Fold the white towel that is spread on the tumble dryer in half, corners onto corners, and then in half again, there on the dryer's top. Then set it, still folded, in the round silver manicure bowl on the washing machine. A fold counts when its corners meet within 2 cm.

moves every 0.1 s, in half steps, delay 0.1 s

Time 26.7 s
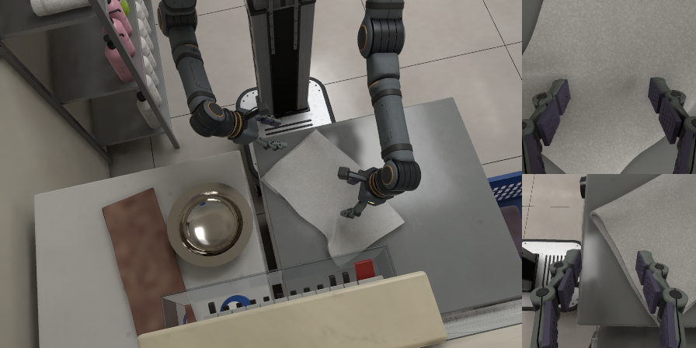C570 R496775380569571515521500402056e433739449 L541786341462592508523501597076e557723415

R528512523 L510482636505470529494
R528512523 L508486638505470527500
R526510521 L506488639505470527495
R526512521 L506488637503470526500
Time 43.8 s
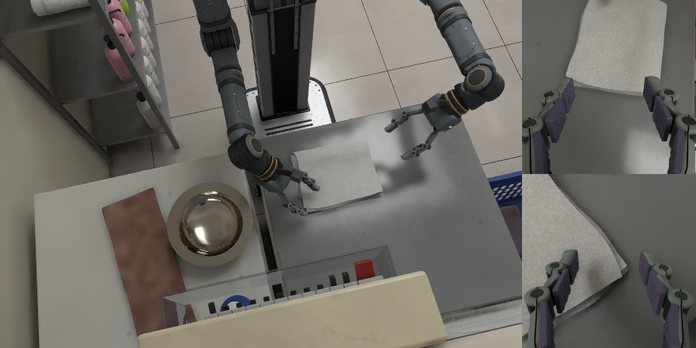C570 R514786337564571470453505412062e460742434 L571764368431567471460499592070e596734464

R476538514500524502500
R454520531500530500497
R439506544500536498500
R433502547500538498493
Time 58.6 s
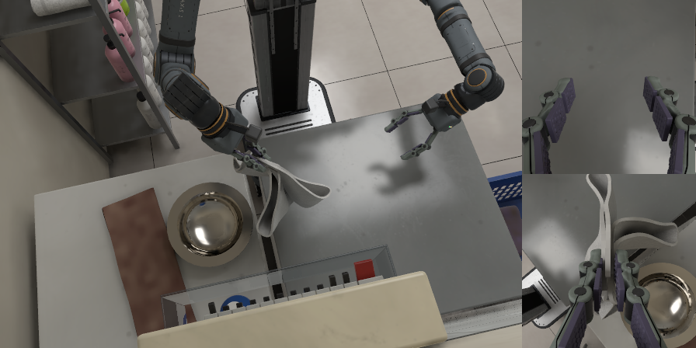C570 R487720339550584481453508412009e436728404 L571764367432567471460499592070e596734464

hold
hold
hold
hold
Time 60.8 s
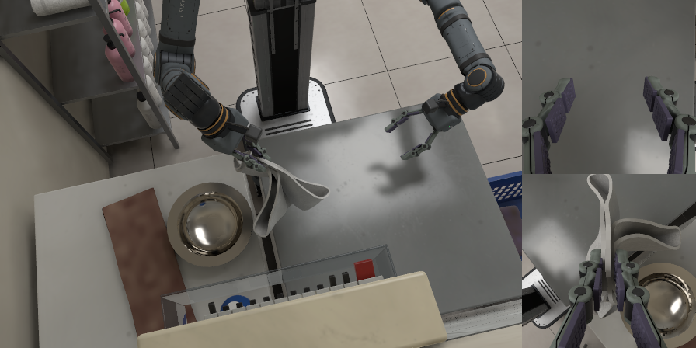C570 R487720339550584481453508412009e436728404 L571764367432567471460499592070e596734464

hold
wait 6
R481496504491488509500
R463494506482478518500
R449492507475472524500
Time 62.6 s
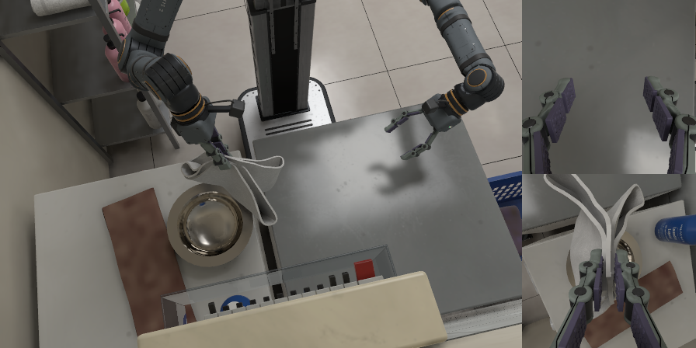C570 R466718340527592470496470405009e415720407 L571764367431567472461499592070e596734464

R443494508486472535500
R441494508488472535500
R443494506489474533500
R459494506494482523500
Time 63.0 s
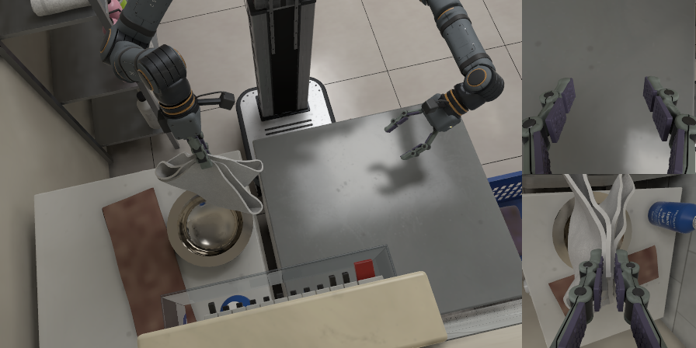C570 R457717340515593467516465408009e410716408 L571764367431567472461499592070e596734464

hold
hold
hold
hold
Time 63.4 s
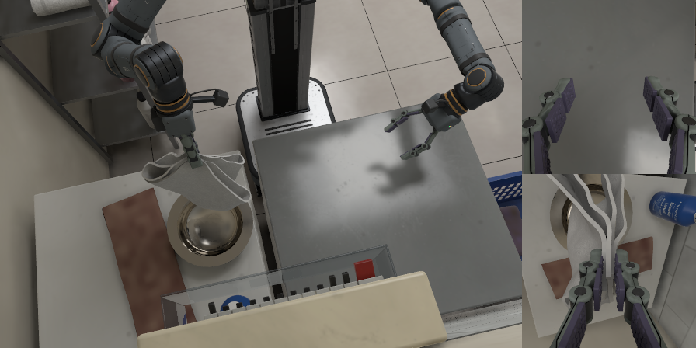C570 R454717341510594466524465410009e406713409 L571764367432567471460499592070e596734464

hold
hold
R497498506
hold
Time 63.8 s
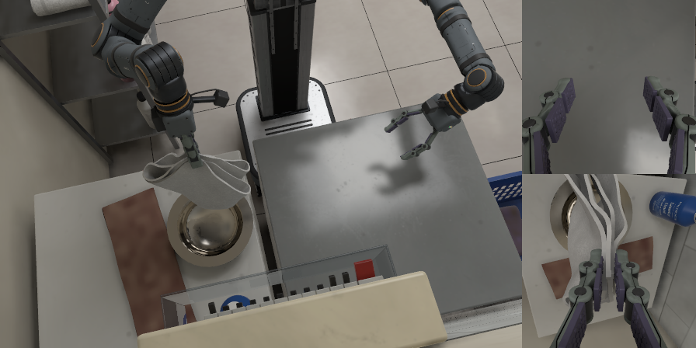C570 R454717341510594466524465409009e406713409 L571764367432567471460499592070e596734464

hold
hold
hold
hold
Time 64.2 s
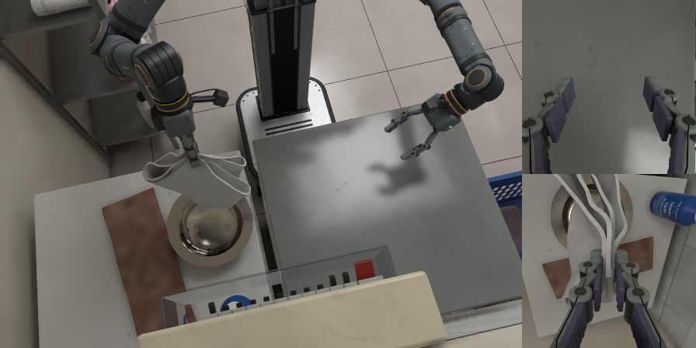C570 R453717341510594466524465409009e405712410 L571764367432567471460499592070e596734464

R500496504
hold
hold
hold
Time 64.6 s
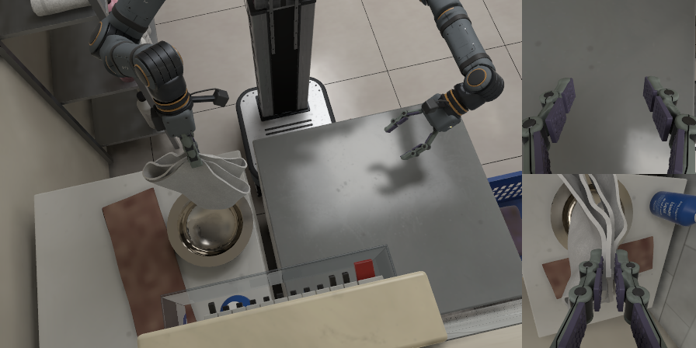C570 R453717341510594466523465409009e405712410 L571764367432567471460499592070e596734464

R501510528502498504500
R503524549503500506500
R501540550507502507500
R497550532510506501500
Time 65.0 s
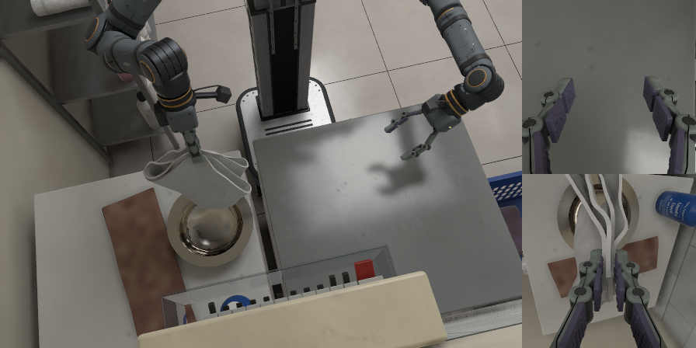C570 R454720345508594467524466409009e403711412 L571764367431567472461499592070e596734464

R492558501512510497500
R489560475513512493500
R488558457511514491500
R487556446509514491500
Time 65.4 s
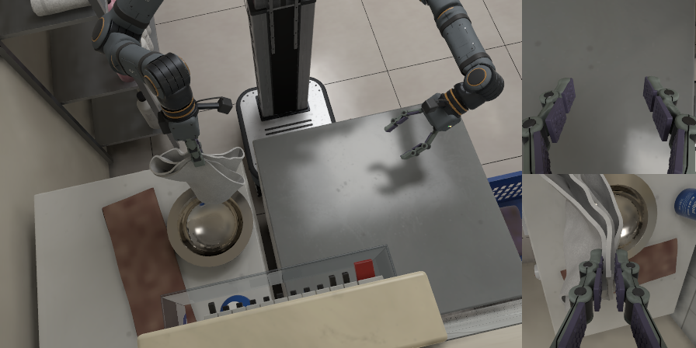C570 R452731344508596474517473405009e406718415 L571764367432567471460499592070e596734464

R488552440505514492500
R489550436505514494500
R491550433505514494500
R493550431505514494500
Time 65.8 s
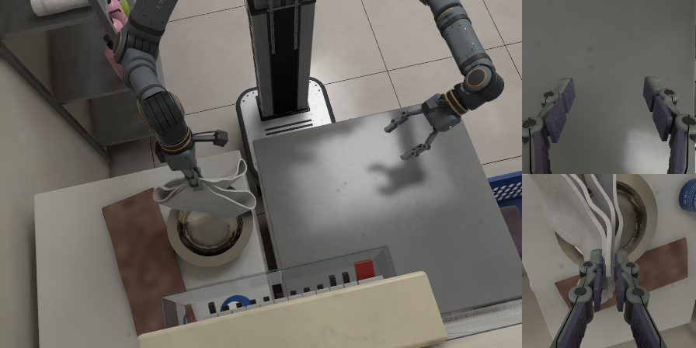C570 R450741332511597478508477403009e417724412 L571764368432567471460499592070e596734464

R493552433507514495500
R493554437506514497500
R494556445508512499500
R493556451510512499500
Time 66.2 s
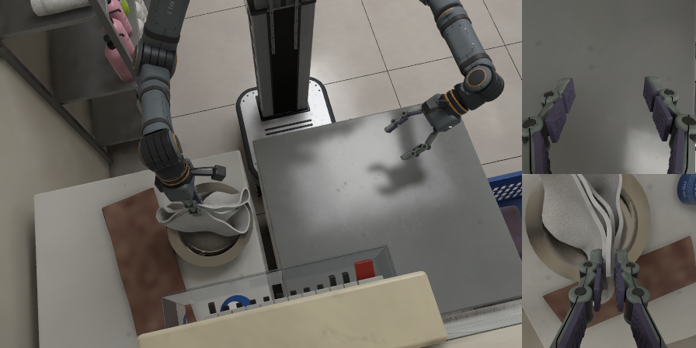C570 R449751321512598482500482402009e427726405 L571764367432567471460499592070e596734464

R494556459510512499500
R496556463510510501500
R495558467510510501500
R497560468510508503500
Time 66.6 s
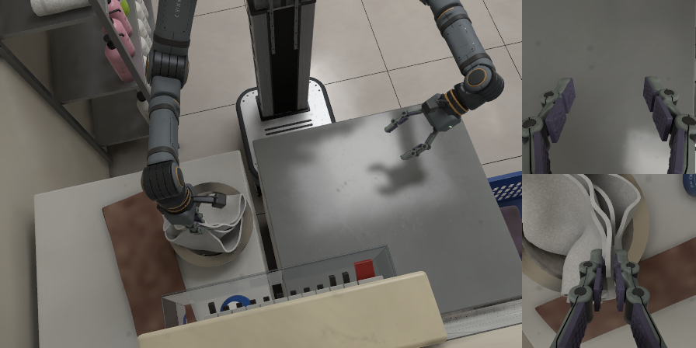C570 R449761314512599488495488401009e433725401 L571764367432567471460499592070e596734464

R497562468510508503500
R497558470508508503500
R498538482504508502500
R497516492
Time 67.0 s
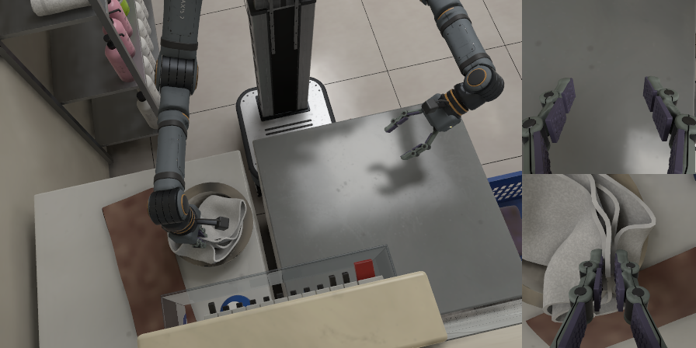C570 R448772308510599493490494401009e439722394 L571764367432567471460499592070e596734464

hold
hold
hold
hold
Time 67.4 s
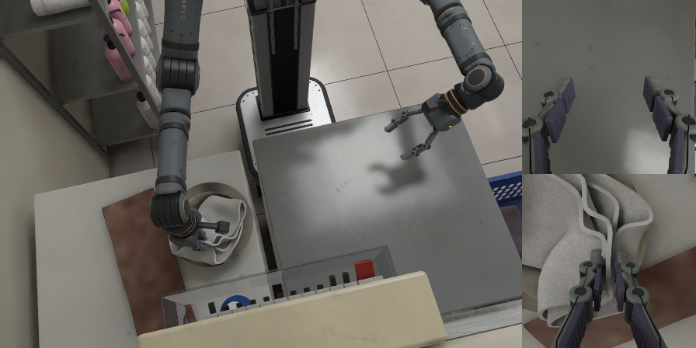C570 R448773308509599493489494401009e440721393 L571764368432567471460499592070e596734464

hold
R500498500
R500498500
hold
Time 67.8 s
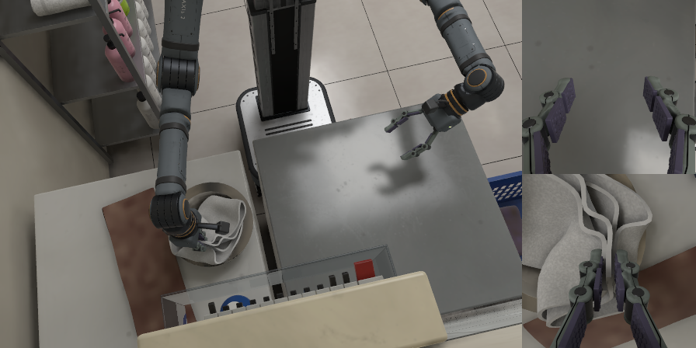C570 R448773307509599493489494401009e440721393 L571764367432567471460499592070e596734464

hold
R499498492496500500500
R498500482494500501500
R497502474490500503500
R497502474489500505500
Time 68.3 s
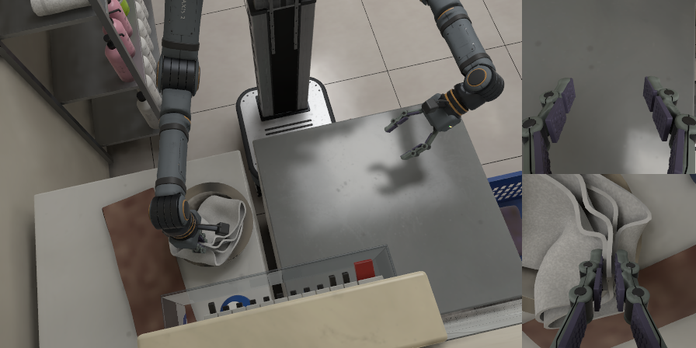C570 R448773305509599491490492401009e441720392 L571764367432567471460499592070e596734464

R498500482
R499498492494502501500
hold
hold
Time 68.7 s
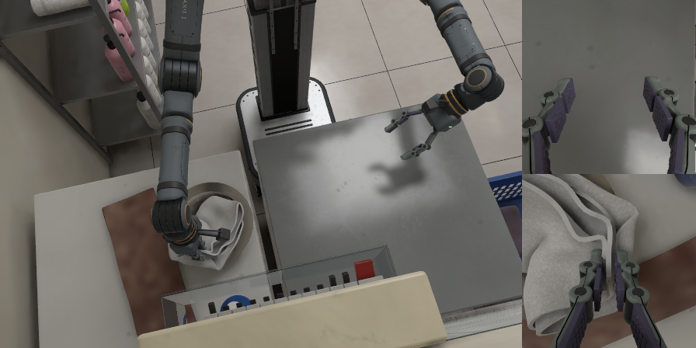C570 R448774302508599487490488401009e442720391 L571764367432567471460499592070e596734464

hold
hold
hold
hold
R500466516496496500500 L488496495497502506500
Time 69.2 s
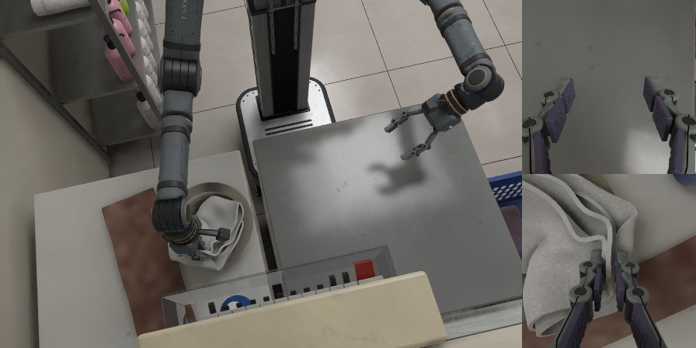C570 R448774302508599486489487401009e442720392 L571764367432567471460499592070e596734464

R503434532492494497500 L477496488497504514500
R503410545490490497500 L470494481494506517500
R505406551490488497500 L468494481492506517500
R505404551488486499500 L468492479490508517500
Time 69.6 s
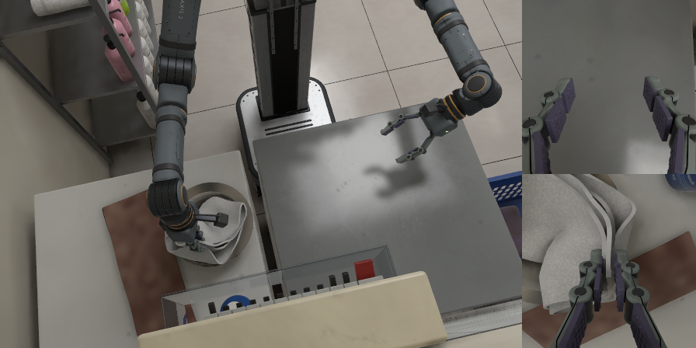C570 R448761308509598481494481402009e435724398 L567764364425560472463498593070e593736460

R505406551486486499500 L468494479490508517500
R507406551486488501500 L468494479492508517500
R507406553486488501500 L468496481492508517500
R506408557486488503500 L470494479492506517500
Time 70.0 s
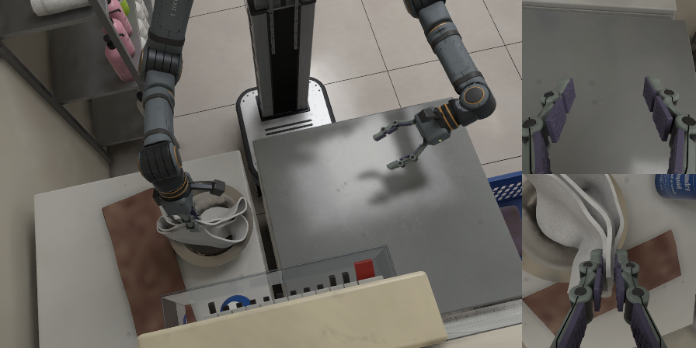C570 R449747315511596474500474404009e429725403 L562763361419551473468499595070e589737456

R508408559486486503500 L470494481492506517500
R508412561487486505500 L468494481494506517500
R509414565487488507500 L468494481494506517500
R511420571491490507500 L468494479494506517500
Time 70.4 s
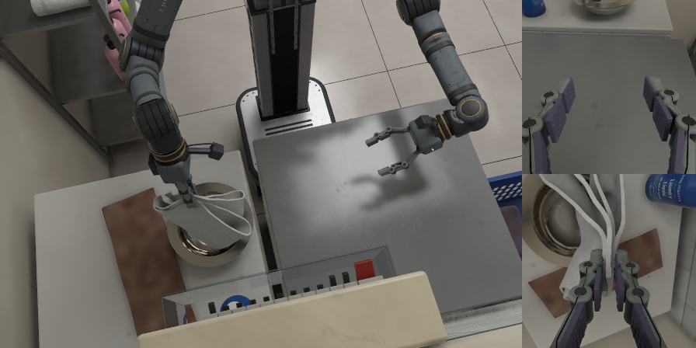C570 R450731325510594466507465406009e418722407 L556763357412541474472500596070e585737451

R512430580495490508500 L468494477494506517500
R513446590501490508500 L468494477496504518500
R514464600505492509500 L468494479496504516500
R513478606509492511500 L468494481496504516500
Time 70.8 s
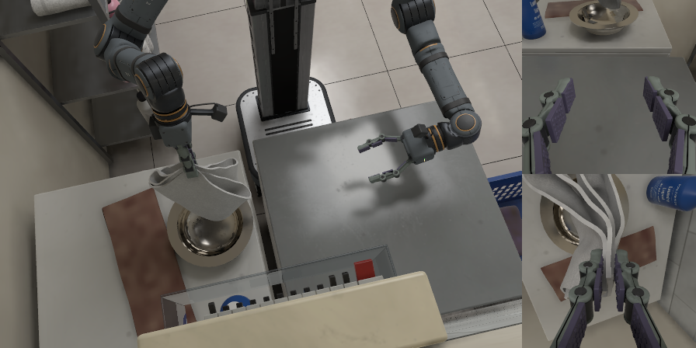C570 R452720339507593464513463408009e407715411 L550762352408530477475500597070e581737444

R513484604511492511500 L468494483497504514500
R508490575511494509500 L479496488499502510500
R504496541508496505500
R501498514
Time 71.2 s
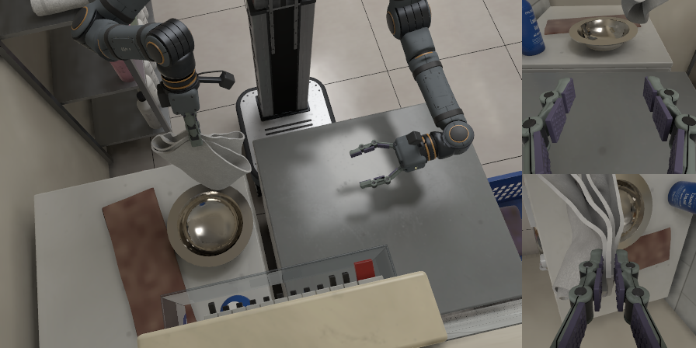C570 R453718354503595468518468407009e397706414 L545761349405522478478500597070e578736439

hold
R500498504500498500500
hold
hold
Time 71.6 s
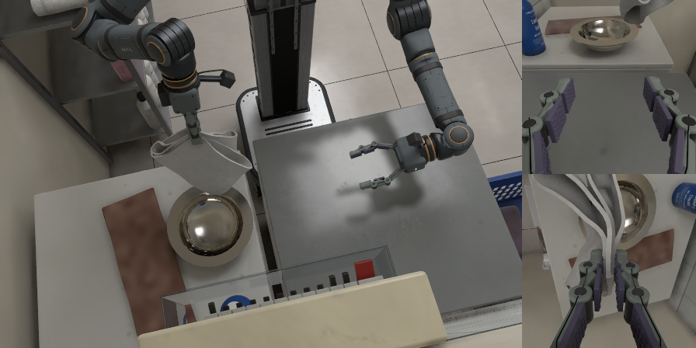C570 R453718354503595469519469407009e397705415 L545761349405522478478499597070e578736439

hold
hold
hold
R500496504
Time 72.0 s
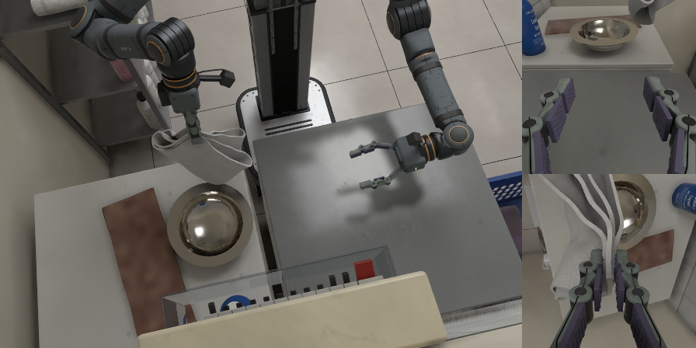C570 R453718354503595469519469407009e397705415 L545761349405522478477499597070e578736439

R501496506 L502500500
hold
hold
hold
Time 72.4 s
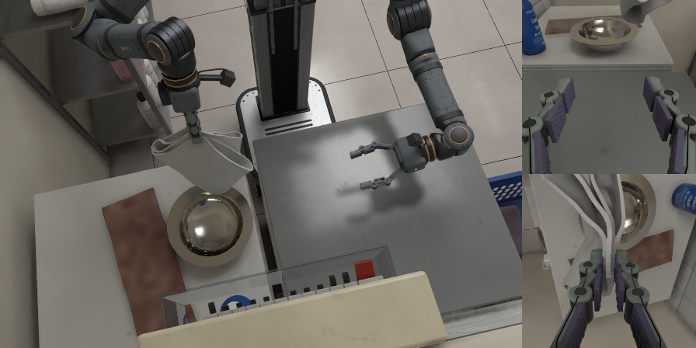C570 R454718354503595469519469407009e397705415 L545762348405522478477499597070e578736438

hold
hold
hold
hold
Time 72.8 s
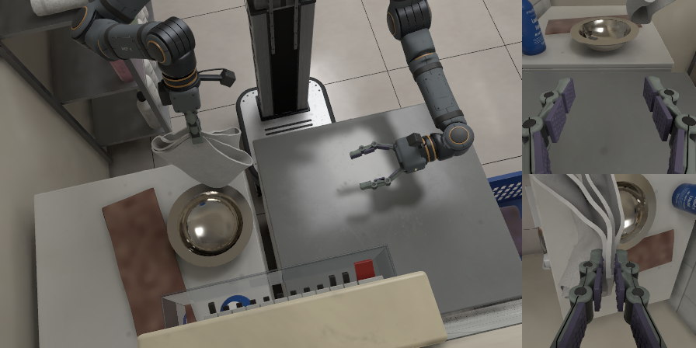C570 R454718354503595469519469407009e397706414 L545762348405522478477499597070e578736438

hold
hold
R499516508506500497500 L505480509498502504500
R499534512511502495500 L508464515495504506500
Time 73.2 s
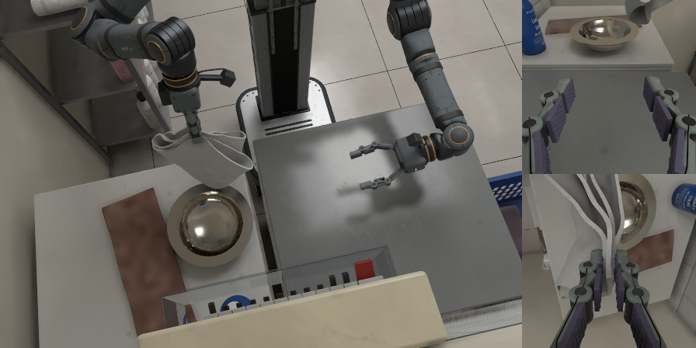C570 R454718355503595469519469407009e397706414 L545762348405522478477499597070e578736438

R499546514515506492500 L512452517495504506500
R498544516515506492500 L512454519495504506500
R499530512513504493500 L509466513497504506500
R499514508
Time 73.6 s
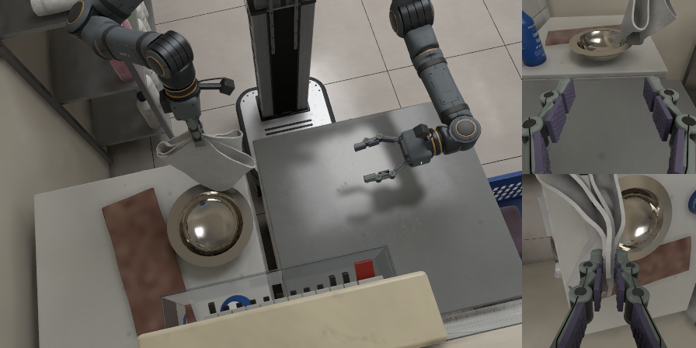C570 R454726356506597477515477404009e395704418 L547754351404519480480501598070e580736440

hold
hold
hold
hold
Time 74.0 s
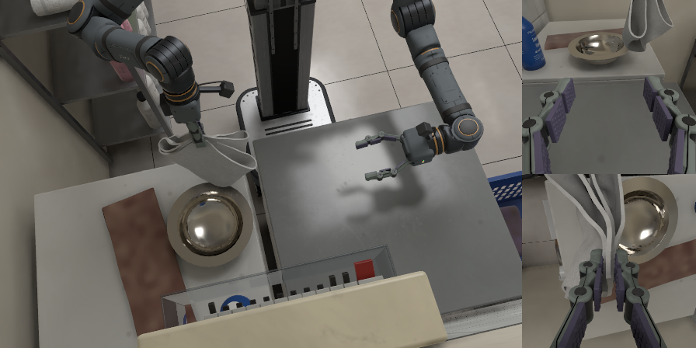C570 R454727356507598479514478403009e395705418 L548753351403518481481501598070e580736440

hold
L500498504
R499498506 L500498504
hold
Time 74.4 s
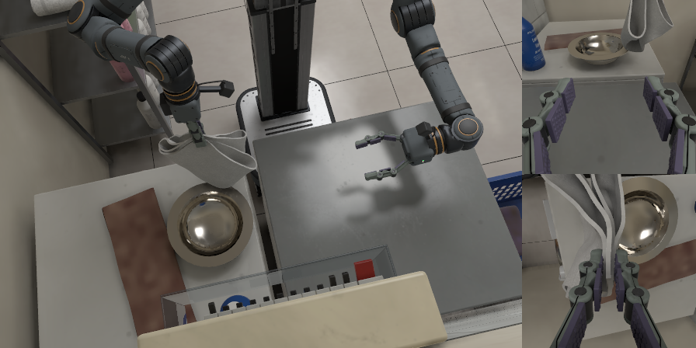C570 R454727356507598479514478403009e395705418 L547753351403518481481501598070e580736440

hold
R497496506
hold
hold
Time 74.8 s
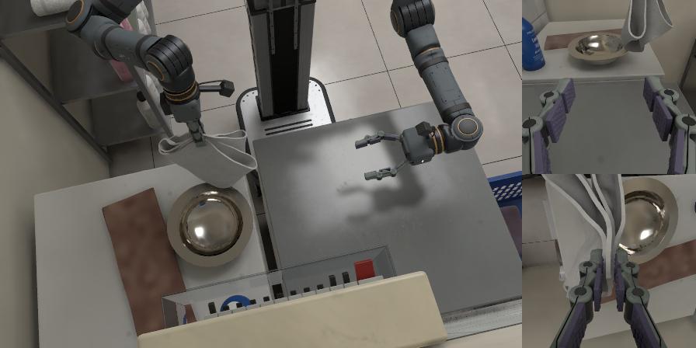C570 R454727357507598479514478403009e394704419 L547753351403517481481501598070e580736441

hold
hold
hold
hold
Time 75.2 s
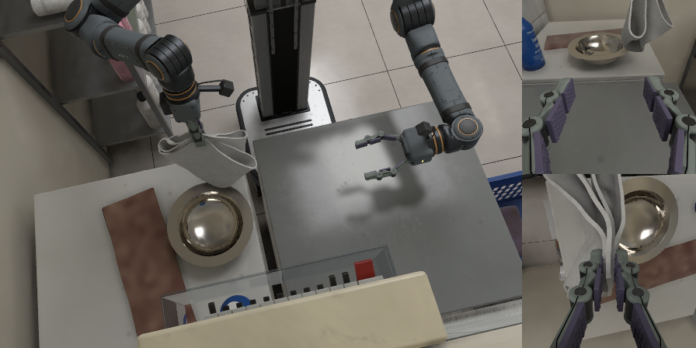C570 R453727357507598479514478403009e394704419 L547753351403517481481501598070e580736441

R500498504
hold
R497508490500504496500
R493522469501508490500
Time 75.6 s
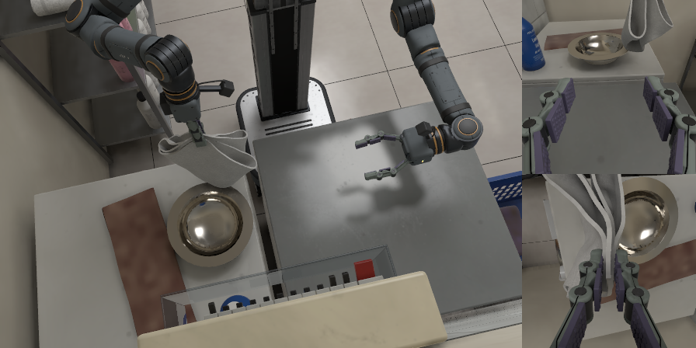C570 R453727356507597479514478403009e395704419 L547753351403518481481501598070e580736441

R489534451499512488500
R490536439497510490500
R491534435497508492500
R493532433496506496500
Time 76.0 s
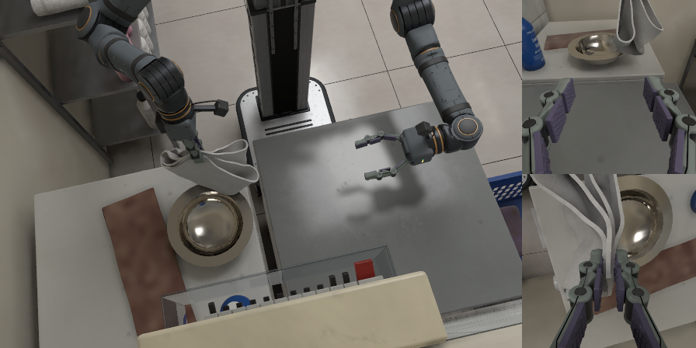C570 R452733348513597479507478403009e398709418 L547753351404518481480501598070e580736441

R493532433498508498500
R493532433498508498500
R493534435500510498500
R493536435502510498500
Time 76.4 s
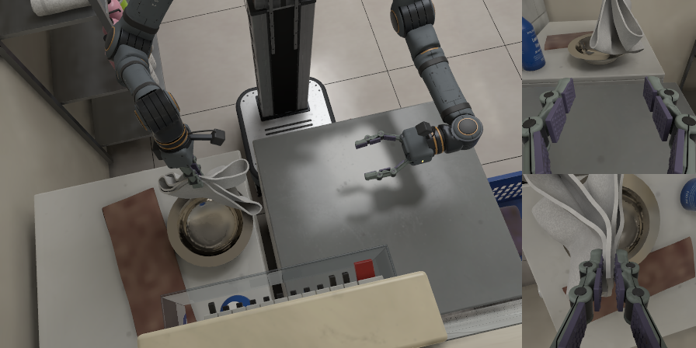C570 R451739335514597478503478403009e410720414 L547753351403518481480501598070e580736441

R493540437504510500500
R494542439506510501500
R494546443506510501500
R494548445506510501500
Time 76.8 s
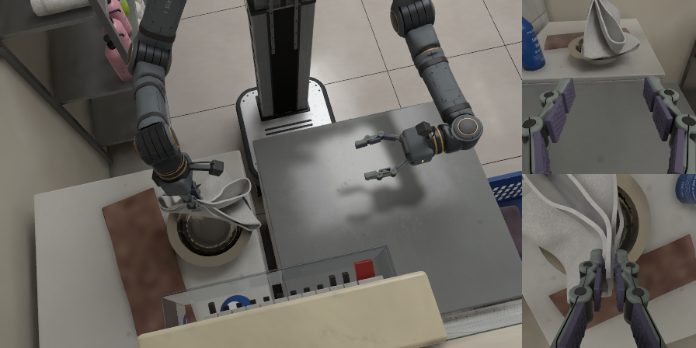C570 R449747322514597482497482402009e424725406 L547753351404518481480501598070e580736441

R495550449508510501500
R495552451510508503500
R496554459510508503500
R497556468508508503500
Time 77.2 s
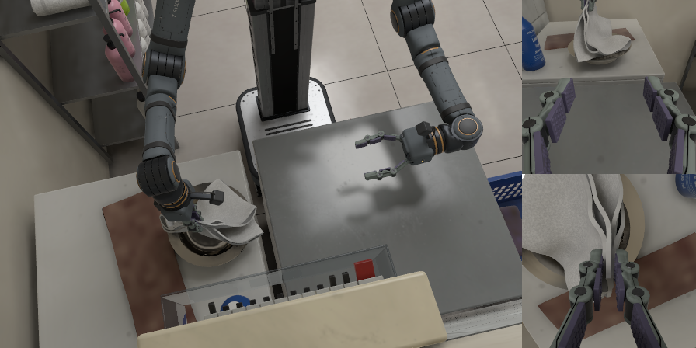C570 R448756314513598487493487401009e431724400 L547753351404518481480501598070e580736441

R498556478508506503500
R497556486508506503500
R499558492508504503500
R501558494510504503500
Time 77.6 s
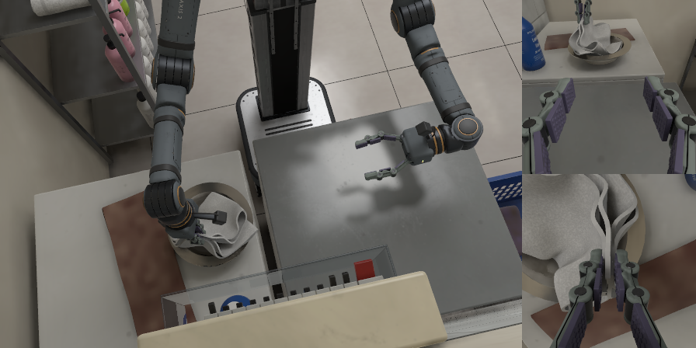C570 R448766310511599492490493401009e437723396 L547753351403518481480501598070e580736441

R500546496
R500524498504502502500
hold
hold
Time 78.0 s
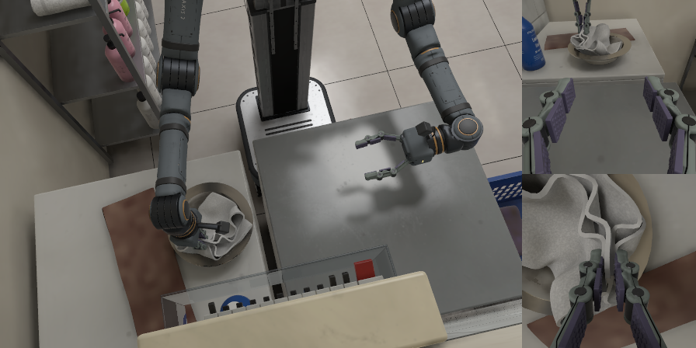C570 R448774309510599495489496401009e440721393 L548753351403518481480501598070e580736441

R500498504
hold
R500500502
R500500500
R500500498500502500500
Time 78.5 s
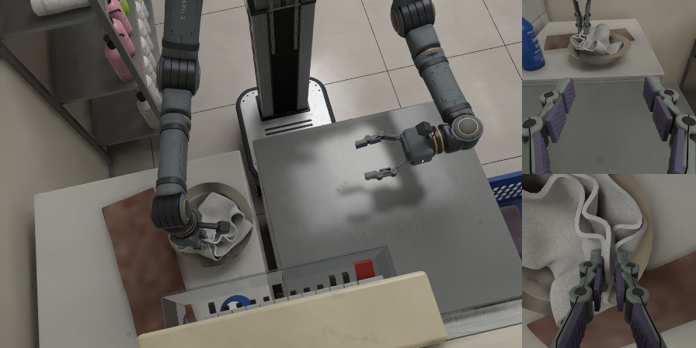C570 R448774309510599495489496401009e440721393 L547753351403517481481501598070e580736441

R500498500
hold
hold
R498498502
R489496491500508498500
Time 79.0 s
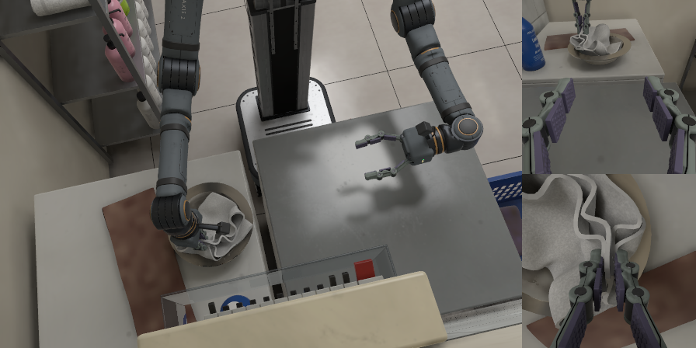C570 R448774308509599495489496401009e441721393 L547753351403517481481501598070e580736441

R478494482500518498500
R471492473498524496500
R469492471496526496500
R467490472496526496500
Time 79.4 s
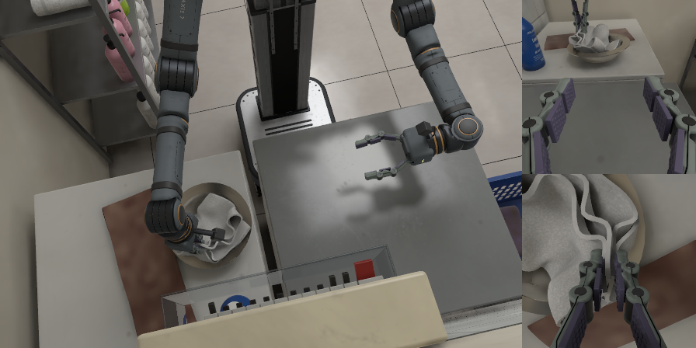C570 R445774305510599494481496402009e440718390 L548753351403517481481501598070e580736441

R468490475496524498500
R478492484498518498500
hold
R498496500498504500500
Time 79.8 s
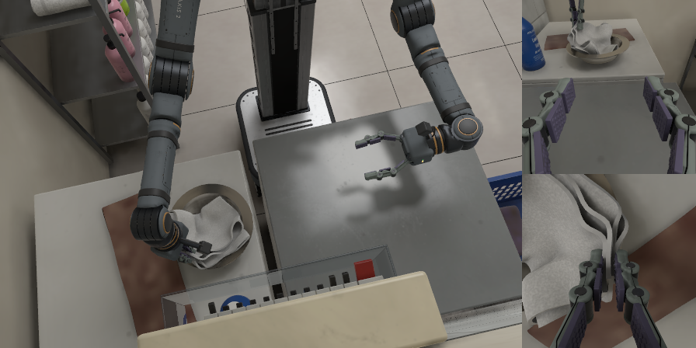C570 R440773300512599492468496406009e438714387 L547753351403518481481501598070e580736441

hold
hold
hold
hold
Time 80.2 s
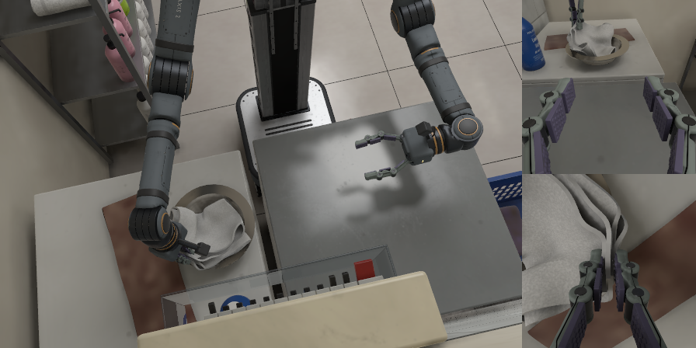C570 R440773300512599491466495406009e438714387 L547753351403517481481501598070e580736441

R496498496496502500514
R493498487492502501526
R492498483490502501500
R492498483490500501536
R492500483490500501500
